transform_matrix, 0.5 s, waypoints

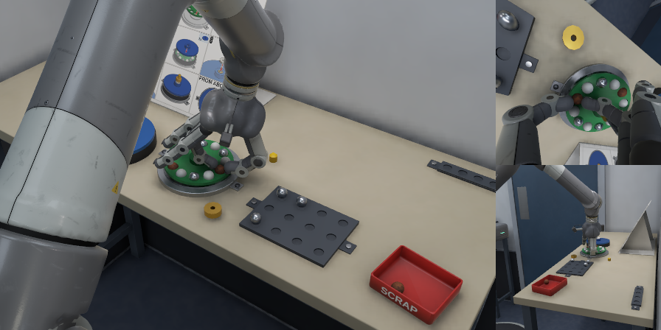R 627 234 28, -10 20 -98, -42 88 22, 12, tips 0 -20 158, 30 107 171, 0 15 160, -30 110 169. Camera -36 -309 701, 64 46 -61, 58 -81 0
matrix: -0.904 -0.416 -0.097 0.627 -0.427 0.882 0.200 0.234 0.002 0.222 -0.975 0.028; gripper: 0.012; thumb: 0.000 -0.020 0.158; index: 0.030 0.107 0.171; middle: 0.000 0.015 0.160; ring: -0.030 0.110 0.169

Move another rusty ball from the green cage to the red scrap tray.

matrix: -0.904 -0.416 -0.097 0.627 -0.427 0.882 0.200 0.234 0.003 0.222 -0.975 0.042; gripper: 0.000; thumb: 0.000 -0.014 0.155; index: 0.030 0.108 0.170; middle: 0.000 0.005 0.155; ring: -0.030 0.100 0.174
